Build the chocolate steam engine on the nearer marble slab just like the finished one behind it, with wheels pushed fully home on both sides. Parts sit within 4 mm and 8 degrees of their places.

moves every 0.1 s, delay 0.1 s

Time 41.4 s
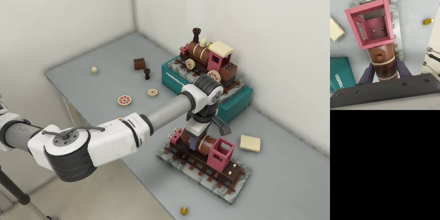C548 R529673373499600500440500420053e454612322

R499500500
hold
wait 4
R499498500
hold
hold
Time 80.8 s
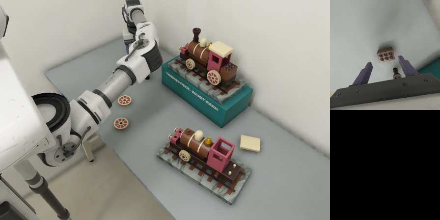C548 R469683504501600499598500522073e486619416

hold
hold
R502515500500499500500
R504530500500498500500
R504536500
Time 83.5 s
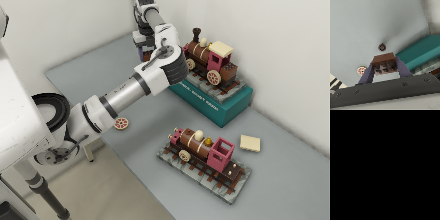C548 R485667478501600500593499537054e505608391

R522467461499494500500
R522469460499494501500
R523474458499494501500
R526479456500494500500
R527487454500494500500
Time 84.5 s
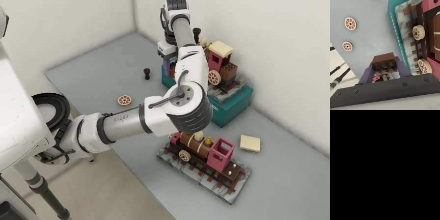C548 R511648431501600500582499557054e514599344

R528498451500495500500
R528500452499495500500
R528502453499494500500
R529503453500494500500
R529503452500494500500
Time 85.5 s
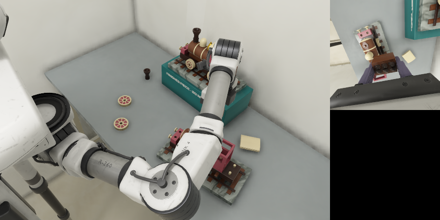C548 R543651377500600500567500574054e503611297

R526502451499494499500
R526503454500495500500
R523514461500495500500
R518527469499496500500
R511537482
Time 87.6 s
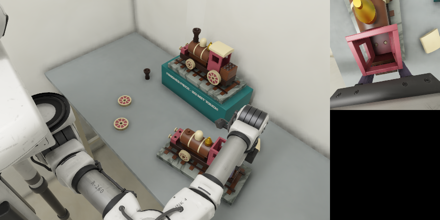C548 R555680353500600501559499580054e496626284

R500504500
hold
hold
R500504500500500500515
R500504500500500500513
hold
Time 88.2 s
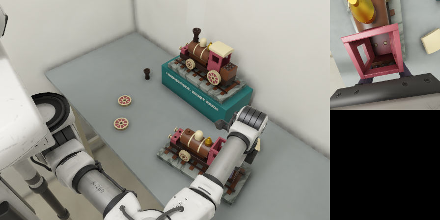C548 R555681353500600500559500580059e496627285

hold
hold
hold
hold
hold
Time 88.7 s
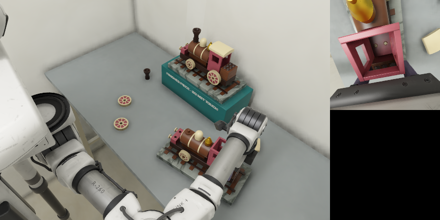C548 R555682353500600500559500580067e496627284

hold
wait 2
R501485500
R502471501500499500500
R506465508500498500500
R511468517500496500511
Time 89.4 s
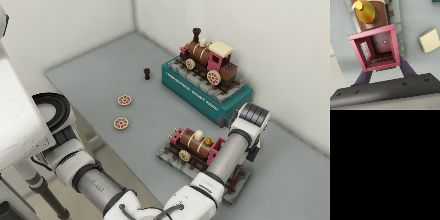C548 R556674353500600500559500581067e497622286

R519480529500493500500
R524494537500490500500
R527507540500489500500
R527516538500490500500
R526524534500490499500
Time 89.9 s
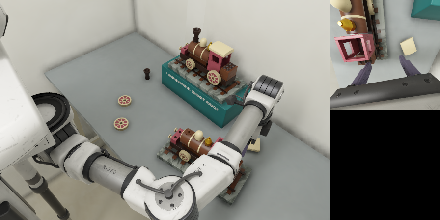C548 R566667368500600500547500588078e507620300

R525529531500489499500
R523532530500489499500
R521532528500491499500
R515529521500494499500
R509525512500496499500
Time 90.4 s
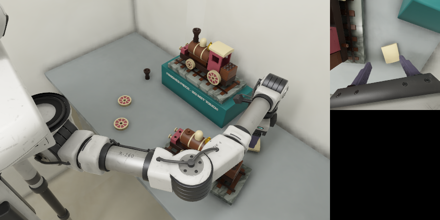C548 R579684386500600500529500596078e517629322

R503515505
R501506501
R500501500
hold
hold
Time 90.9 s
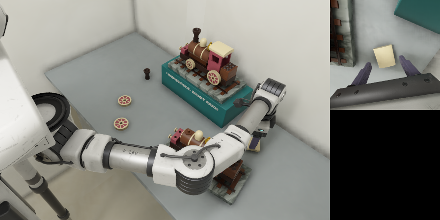C548 R581689389500600500526500596078e518631323

R500509501500499500500
R499519501500499501500
R500522501
R501518500
R500511500
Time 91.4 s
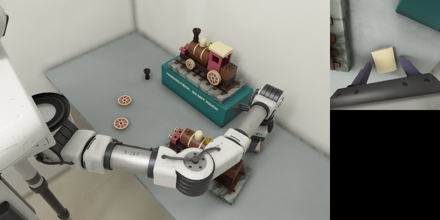C548 R581696389499600500526500597078e518634324

hold
hold
R500499500500500500470
hold
hold
hold
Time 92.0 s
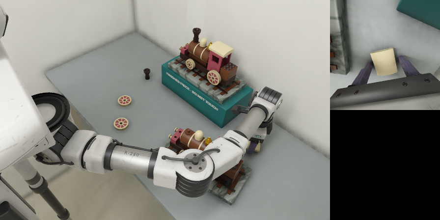C548 R581698389499600500526500597068e518635324

hold
hold
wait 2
R498483498
R494466496500501500500
R487454491500504500500
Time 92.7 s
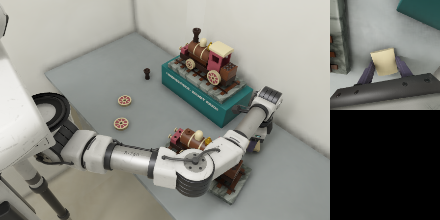C548 R580696389499600500526500597057e518634324

R481451486500508500500
R478451482500509500500
R477452481500509501500
R477451482500509501500
R477451483500509501500
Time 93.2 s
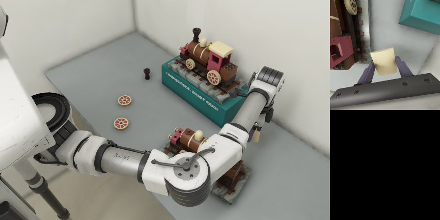C548 R571670381500600500538500593057e513621312

R472458478500510501500
R467468471500510501500
R461481466500510501500
R459493465500509500500
R468507474500507500500
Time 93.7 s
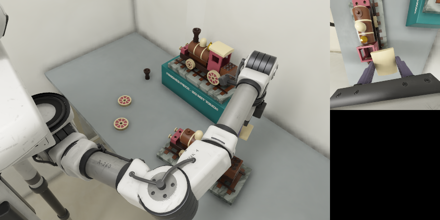C548 R553651366500600500555500584057e499610292

R480516485500504501500
R491515494
R497508498500501501500
R499503500
R500502500
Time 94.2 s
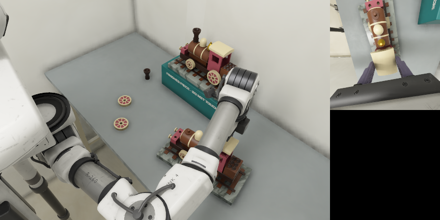C548 R545656360500600500560500580057e495613287

hold
hold
hold
R502503501
R502507501500499499500
R501509500
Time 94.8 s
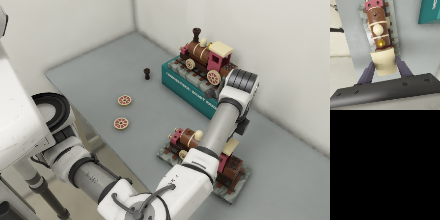C548 R545657360500600500560500580057e495613287

R500509499
R500509500
R501508500
R501505500
hold
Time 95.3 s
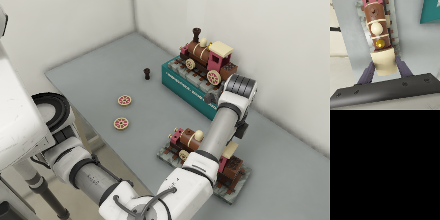C548 R546661360500600500559500581057e495615286

hold
R501506500501500500515
R501506500501500500513
hold
R500503501
R499499500500500499500
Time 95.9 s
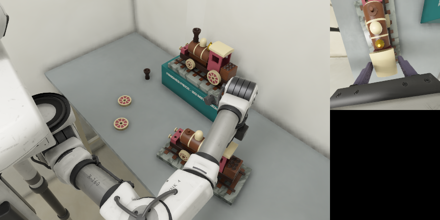C548 R546663360500600501559500581070e495616286

hold
hold
hold
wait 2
R498485501
R494473502500500501500
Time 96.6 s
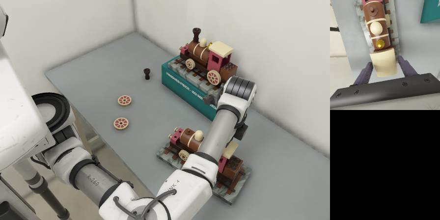C548 R545662360500600501559499581070e495616286

R480481511503497504500
R467498521505495507507
R459510526506494509500
R455514527506493510500
R453517527506493510500
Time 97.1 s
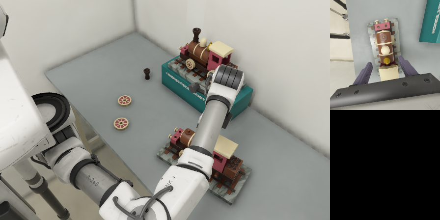C548 R528659371488599508552499586077e496617286

R453519527506493510500
R455520527505493511500
R456519528505493511500
R457518529505493511500
R457517529505493511500
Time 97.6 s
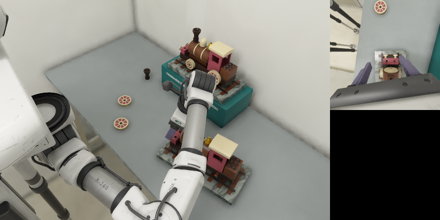C548 R506668384470594514541500591077e500626289

R456515527504493511500
R454514525504493511500
R454514526504493511500
R455514526504493511500
R456514525503494511500
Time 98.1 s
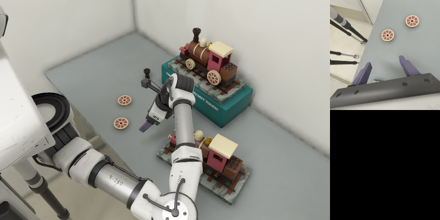C548 R482676398450585515529500596077e507637299

R455514523503494511500
R456515523503493511500
R458516522503493510500
R469519517502495508500
R481519510501498505500
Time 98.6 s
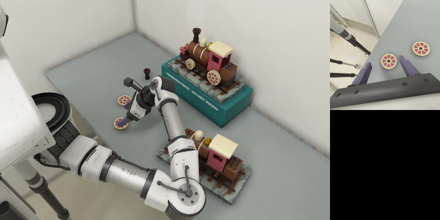C548 R458685411432572511516500599077e513653316

R492512504
R497504501500500501500
hold
hold
hold
R501510500
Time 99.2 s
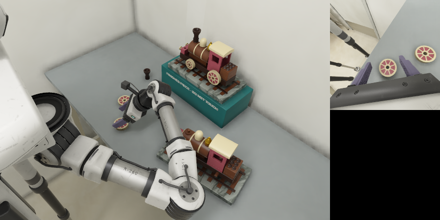C548 R455689412430571511516500599077e513656318

R502520501
R502523501
R501519501
R500511501
R499504500
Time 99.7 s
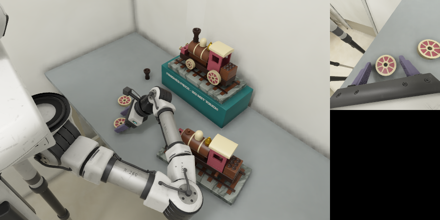C548 R456698413430571511516500599077e512660317

R500501500
R500500500501500500471
hold
hold
hold
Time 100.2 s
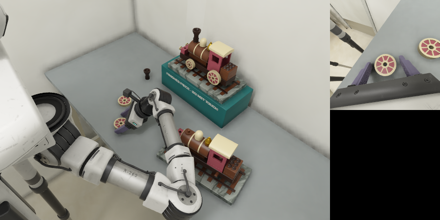C548 R456698413430571512516499599077e512660317

hold
hold
hold
hold
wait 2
R503485498500501499500
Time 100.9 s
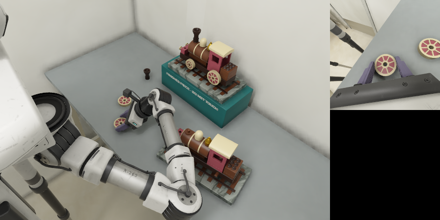C548 R456698413430571512516499599057e512660317

R507470497499502498500
R517466496498509493500
R528469496497516488500
R537468494495522484500
R543466493493524483500
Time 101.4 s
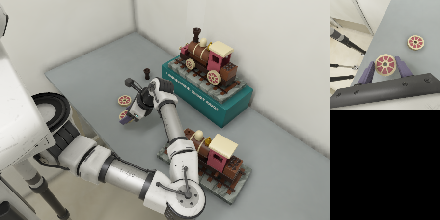C548 R467681411447582521537500593057e512643309

R546466492491525483500
R548467489489525484500
R551471486487526485500
R554477483486526486500
R554484482485526487500e487450502
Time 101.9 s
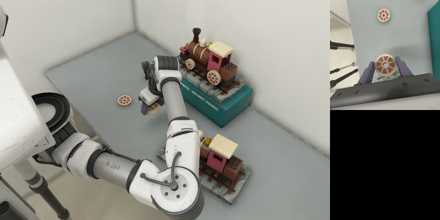C548 R494665404484597518576500565057e507614303

R554489482483526488500e494464510
R554493480482526490500e501480515
R554497478481526492500e506492518
R554503478480526493500e510497523
R554508481480526495500
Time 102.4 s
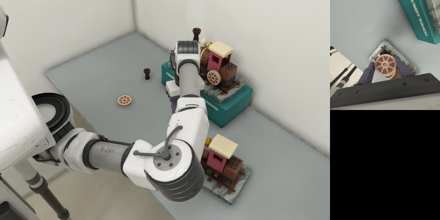C548 R523662393502599488598500522057e508603311

R551515482479526497500
R547522481479525500500e513498539
R543527482480525502500
R540529484480525503500
R539533485480525505500e516525549
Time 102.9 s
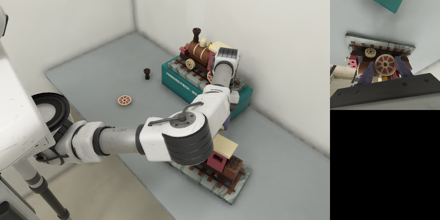C548 R546671384490590457598501478057e513603326

R537534486482524507500e513526555
R529530486484521507500
R518524485487517507500e506529538
R503517481492510505500
R493509478497504501500
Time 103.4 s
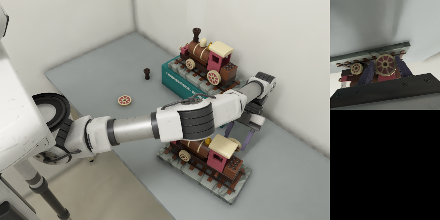C548 R561686376459572443581500442057e519618351

R491505482
R496502492
R499502498
R499501499
hold
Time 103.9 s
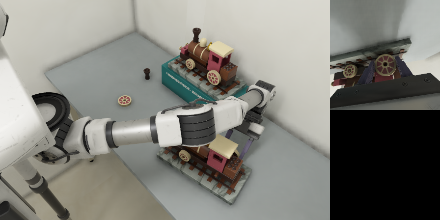C548 R558687370459571443581499441057e519617346

hold
hold
R499501498500499501500
R497502496499499502500
R495502494
R494502493
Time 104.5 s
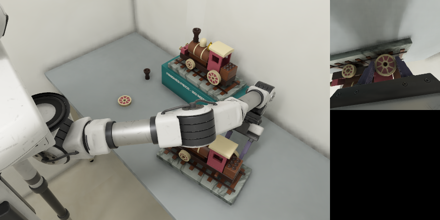C548 R557688369458570442581500441057e519617344

R494501492
R494502492
R494502492
R495503495
R497503497
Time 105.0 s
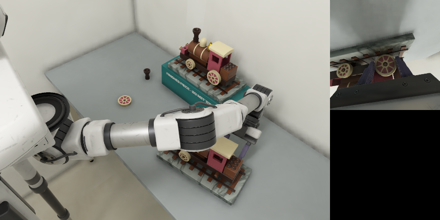C548 R554688366458570442581500442057e519615340

hold
hold
R498503498500500500514
R498503498500500500513
hold
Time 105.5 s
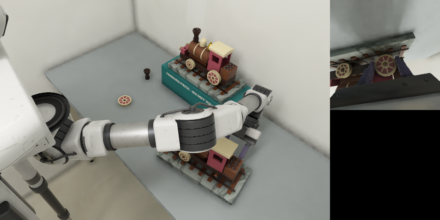C548 R554688365458570442581500441061e519615340

hold
hold
hold
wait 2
R505490510
R508480521501500500500
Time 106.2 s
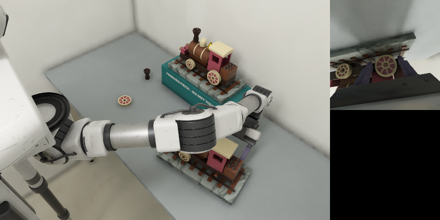C548 R554688366458570442581500441069e519615340

R496479530504504497500e497487513
R478484533507509494482
R464486533509512492500
R457486533509514492500
R455488533509514491500
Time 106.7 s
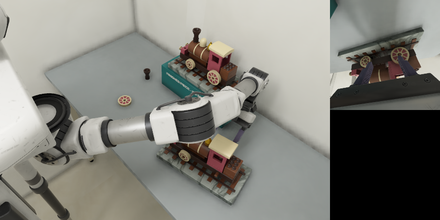C548 R547679380458578454574500433070e516607341

R456489533509514491500e490480478
R458492535509515490500e495496477
R459495537508515490500e501511478
R461496539507514489500e505519485
R463495541507514489500e504513495
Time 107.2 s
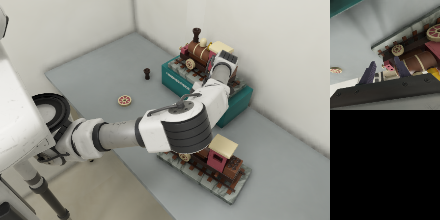C548 R524674398465591476554499416052e513601330

R464498541507514489500e504509504
R464501541506514488500e504506512
R464502540505514488500e503499519
R464501539504514488500e504500526
R465500540504514487500e503498534
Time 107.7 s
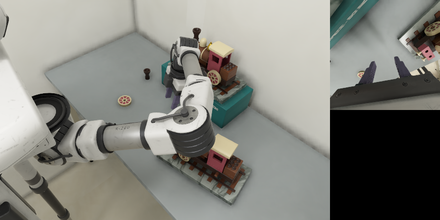C548 R503673422484599495529499404052e516605337

R467501541503514488500e503502542
R473502543502510491500
R479504546501506495500e497503550
R484504549
R487503552
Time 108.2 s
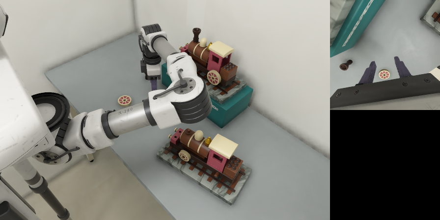C548 R488675446500600500511500401052e515606363

R488503554
R489504554
R491506553
R494509551
R496514539
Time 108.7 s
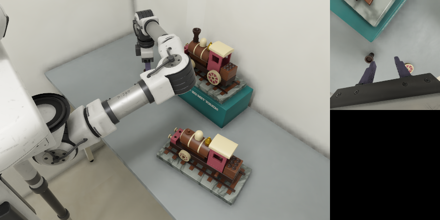C548 R482676471500600499511499401052e508610386

R497516525
R499511512
hold
hold
hold
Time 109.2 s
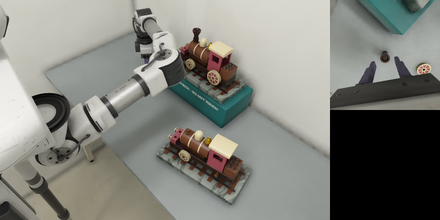C548 R481682484500600500511500401052e503615397

hold
R500513500
R499525500
R499528500
R499522501
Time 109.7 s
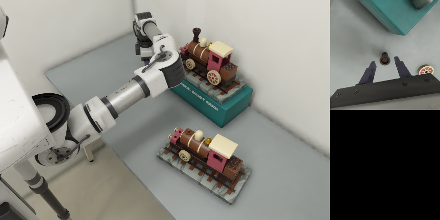C548 R481689484500600500511500401052e503618397

R499512501
hold
R500500500
R500500500501501500471
hold
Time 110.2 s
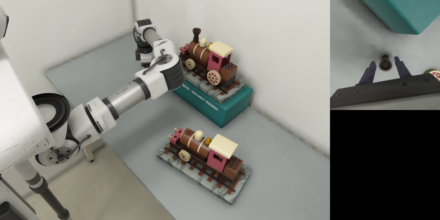C548 R480693484500600500511500401052e504620398

R501500500500500500500
hold
hold
hold
hold
